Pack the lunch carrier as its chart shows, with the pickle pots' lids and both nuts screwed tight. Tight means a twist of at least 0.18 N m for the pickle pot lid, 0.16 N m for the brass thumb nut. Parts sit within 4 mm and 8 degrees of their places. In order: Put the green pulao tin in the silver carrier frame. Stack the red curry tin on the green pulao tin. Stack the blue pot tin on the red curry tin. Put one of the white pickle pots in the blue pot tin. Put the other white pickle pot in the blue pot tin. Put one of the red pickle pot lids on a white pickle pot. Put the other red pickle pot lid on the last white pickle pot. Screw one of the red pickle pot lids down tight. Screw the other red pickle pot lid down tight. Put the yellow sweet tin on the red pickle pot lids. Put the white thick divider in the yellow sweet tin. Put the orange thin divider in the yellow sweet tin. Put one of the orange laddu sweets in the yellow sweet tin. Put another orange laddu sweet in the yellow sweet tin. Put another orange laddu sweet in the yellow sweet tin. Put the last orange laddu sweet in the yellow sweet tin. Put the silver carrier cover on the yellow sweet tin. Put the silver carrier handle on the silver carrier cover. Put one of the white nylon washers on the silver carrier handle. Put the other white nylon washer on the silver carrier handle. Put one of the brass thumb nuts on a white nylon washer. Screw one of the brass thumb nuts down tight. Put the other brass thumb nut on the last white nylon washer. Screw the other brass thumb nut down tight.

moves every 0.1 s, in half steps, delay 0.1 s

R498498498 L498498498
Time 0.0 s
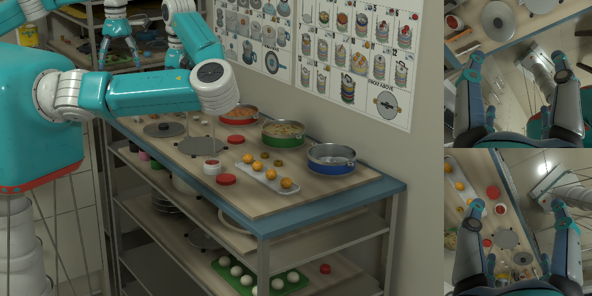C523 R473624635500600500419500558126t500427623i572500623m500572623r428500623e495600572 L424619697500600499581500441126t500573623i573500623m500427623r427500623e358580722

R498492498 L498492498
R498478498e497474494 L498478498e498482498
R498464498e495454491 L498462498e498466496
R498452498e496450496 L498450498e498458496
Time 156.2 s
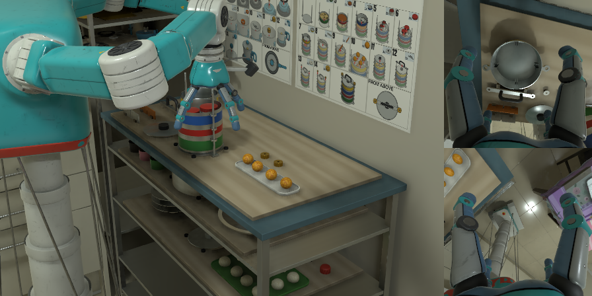C523 R492613563500600500422500437126t500417617i583500617m500583617r417500617e463570496 L479652779501600500600499495126t500581618i581500617m500418617r418500618e412580756

L498554502500502502500
L500568502
L500568502
L498560502
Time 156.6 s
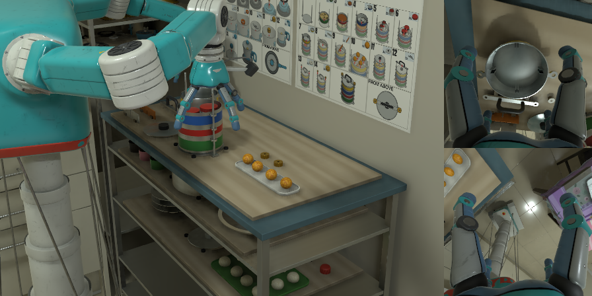C523 R492613563500600500422500437126t500417617i583500617m500583617r417500617e463570496 L479665779500600500600500494126t500581618i581500617m500418617r418500618e415588753

L498546500
L498532500
L500514500
L498502500
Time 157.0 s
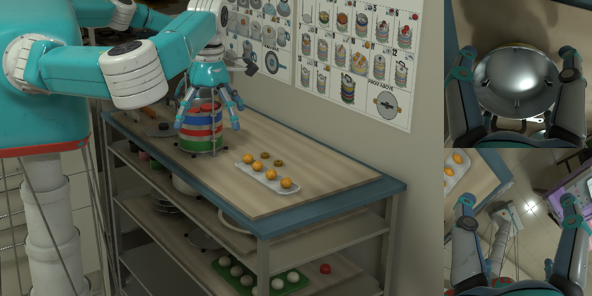C523 R492613563500600500422500437126t500417617i583500617m500583617r417500617e463570496 L478675780500600500600500494126t500581618i581500617m500418617r418500618e418594751

L498496498500502500500
L498496500
hold
hold
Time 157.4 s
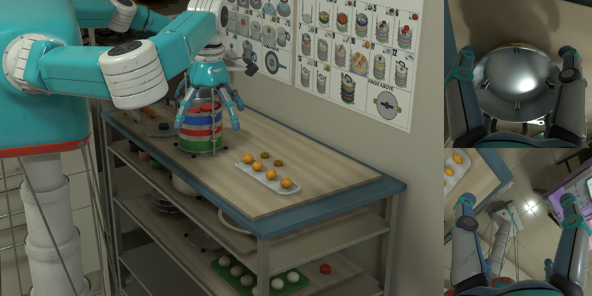C523 R492613563500600500422500437126t500417617i583500617m500583617r417500617e463570496 L478675780500600500600500494126t500581618i581500617m500418617r418500618e418594751

Lt500497502i499500501m500503502r505500503
Lt500489505i491500506m500511506r513500505
Lt500489505
Lt500491504i489500505m500510504r511500503
Lt500495502i501500500m500497499r504500502
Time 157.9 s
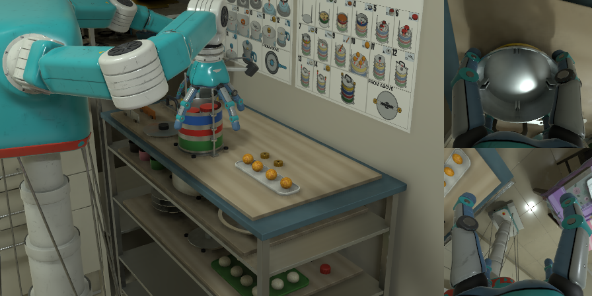C523 R492613563500600500422500437126t500417617i583500617m500583617r417500617e463570496 L478675780500600500600500494126t500572623i576500621m500425621r429500622e418594751

Lt500501500i487500505m500510504r514500504
Lt500484504i464500507m500534507r538500504
Lt500468504i439500502m500560502r560500496
L498496500t500463503i436500498m500562498r564500492
L500482500500500500500t500464503i439500498
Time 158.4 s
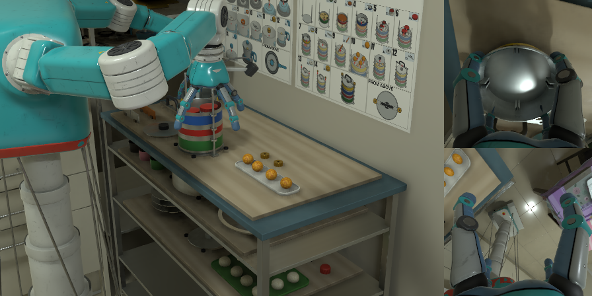C523 R492613563500600500422500437126t500417617i583500617m500583617r417500617e463570497 L478675780500600500600500494126t500569623i571500622m500430623r432500623e418594751

L500464500r564500492
L498454500
L496456500
L498472500
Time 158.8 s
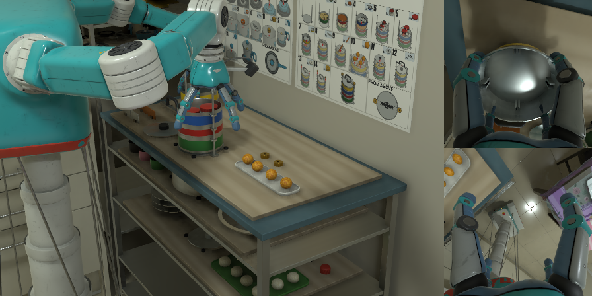C523 R492613563500600500422500437126t500417617i583500617m500583617r417500617e463570497 L478667780500600500600500494126t500569623i571500622m500430623r432500623e415589753

hold
hold
hold
L498476500e500480502
L498458498i440501498m499559498r564501492
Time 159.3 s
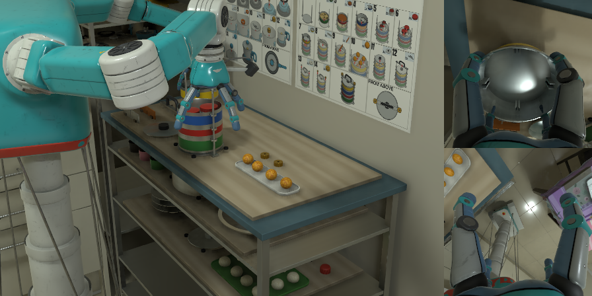C523 R492613563500600500422500437126t500417617i583500617m500583617r417500617e463570497 L478666779499600500600501494126t500569623i571500622m500430623r432500623e415587754

L499450494
L496452484i441501499m499559498r564501492
L495452467500502500500i441501499m499559498r564501492
L495450451i441502499m499559498r564501492
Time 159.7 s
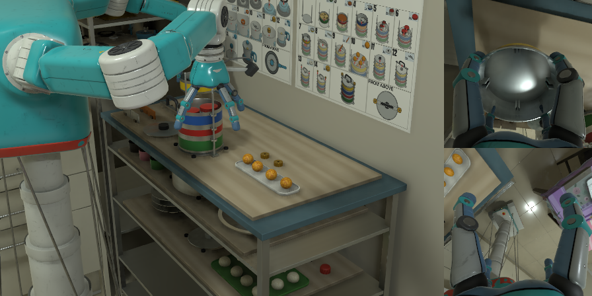C523 R492613563500600500422500437126t500417617i583500617m500583617r417500617e463570497 L478656777500600500600500493126t500569623i571500622m500430623r432500623e412579756

L494446437500502500500i441502499m499559498r564502492
L491442429500504500500i441502499m499559498r564502492
L491440427i441502499m498559498r564502492
L491438427498504500500i441502499m498559498r564502492
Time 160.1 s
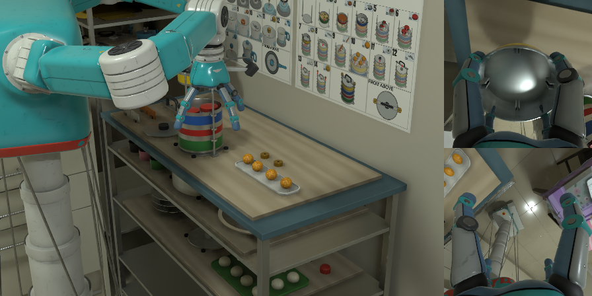C523 R492613563500600500422500437126t500417617i583500617m500583617r417500617e463570497 L477645763500600501600500491126t500569623i571500622m500430623r432500623e407570758

L493438427i441502499m498559498r564502492
L493436425500504500500i441502499m498559498r564502492
L493436425500504500500i441502499m498558498r564502492
L491440427498504500500i441503499m498558498r564502492
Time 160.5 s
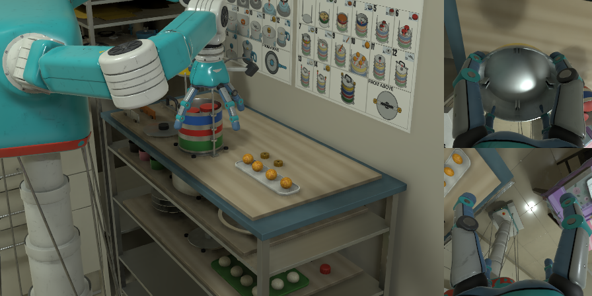C523 R492613563500600500422500437126t500417617i583500617m500583617r417500617e463570497 L475632747500600501599500488126t500570623i571500622m500430623r432500623e405563757

L491440425498504500500i441503499m498558498r564502492
L491444423500504500500i441503499m498558498r564503492
L492456417500504500500i441503499m498558498r564503492e513472485
L490468411500504500500i441503499m498558498r564503492
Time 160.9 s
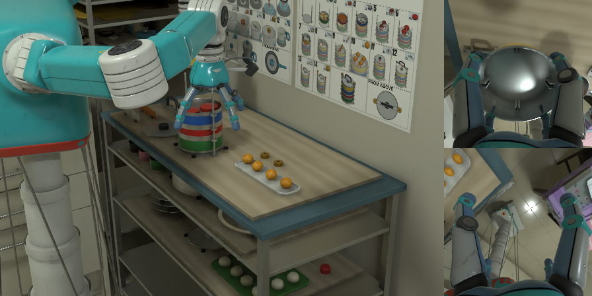C523 R492613563500600500422500437126t500417617i583500617m500583617r417500617e463570497 L473620730500600500599500485126t500570623i571500622m500430623r432500623e406557755

L490482409500504500500i441503499m498558498r564503492
L491492407500504500500i441503499m497558498r564503492
L491496407498506500500i441503499m497558498r564503492
L489498405i441504499m497558498r564503492
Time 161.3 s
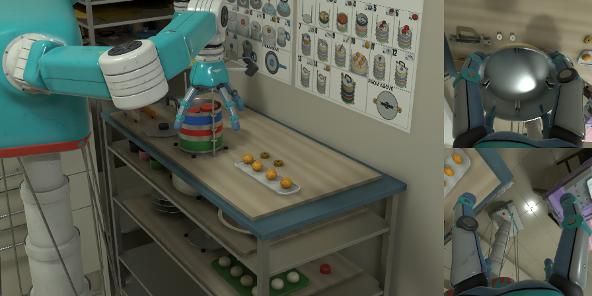C523 R492613563500600500422500437126t500417617i583500617m500583617r417500617e463570497 L471618710500600501598500482126t500570623i571500622m500430623r432500623e413555751

L489498407500504500500t499464503i441504499m497558498r564503492
L490498409500506500500i441504499m497558498r564503492e546488460
L490498413i441504499m497558498r564503492
L491496421500504500500t499464503i442504499m497558498r564504491
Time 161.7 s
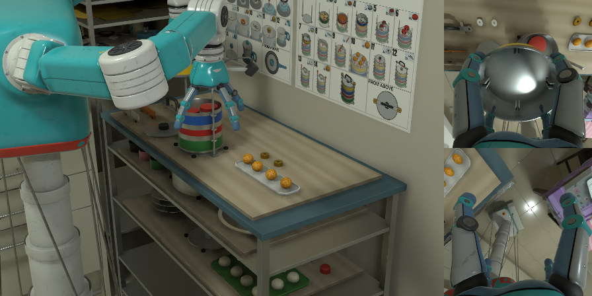C523 R492613563500600500422500437126t500417617i583500617m500583617r417500617e463570497 L469619689500600500598500478126t500570623i571500622m500430623r432500623e423553742

L492496437t499464503i442504499m497558498r564504491
L494496457498502500500i442504499m497558498r564504491
L496496480i442504499m497557498r564504491
Li442504499m497557498r564504491
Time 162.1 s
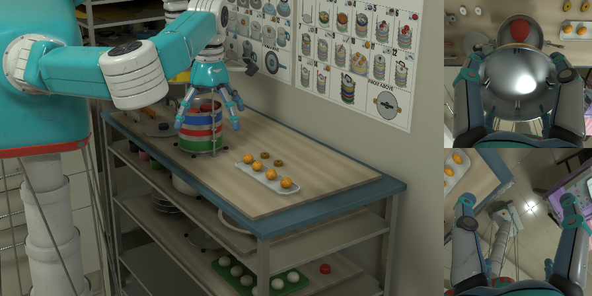C523 R492613562500600500422500437126t500417617i583500617m500583617r417500617e463570497 L468619677500600500597500476126t500570623i571500622m500430623r432500623e428553737

Lt499463503i442504499m497557498r564504491
Lt499463503i442504499m497557498r564504491
Lt499463503i442504499m497557498r564504491
Lt499463503i442504499m497557498r564504491
Lt499463503i442505499m497557498r564504491
Lt499463503i443505499m496557498r564504491
